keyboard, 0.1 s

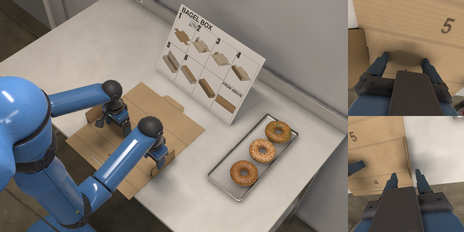R -64 1259 733, 1 99 11, 73 7 -68, 50. L -209 1341 919, 0 100 0, 74 0 -68, 93. Base. Camera 1356, 0 81 59, 100 0 0

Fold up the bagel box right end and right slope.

R> a4 f2 s7 i2 j2 L> r5 s2
